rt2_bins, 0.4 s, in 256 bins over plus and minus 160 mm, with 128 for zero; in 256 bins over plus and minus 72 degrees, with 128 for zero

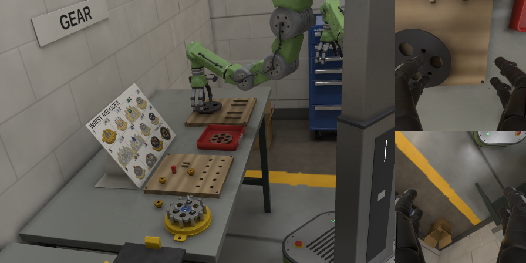R 377 -372 144, 0 0 -100, 0 100 0, 126, tips 18 -74 147, 18 74 147, -18 74 147, -18 -74 147. L 576 291 72, -1 1 -100, -57 82 1, 104, tips 19 60 147, 18 -59 147, -18 -60 147, -18 61 147. Base. Camera -863 1190 761, 77 -46 -44, -56 -82 -14

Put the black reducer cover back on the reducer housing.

0 128 128 128 128 128 128 0 128 128 128 128 128 128 128 128 128 128 128 128 168 80 117 128 128 136 44 128 128 128 128 128 128 128 128 128 128 128 128 128 128 128
